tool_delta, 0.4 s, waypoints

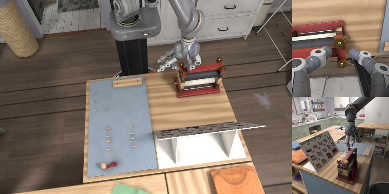R 152 838 712, 0 100 0, -100 0 3, 35, tips 0 -30 176, 30 124 157, 0 28 178, -30 124 158. Base. Camera 1055, -3 84 54, 100 4 0

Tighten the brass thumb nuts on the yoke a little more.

R455507506500499451499t500501500i500500501m500500500r500501499 B500500500
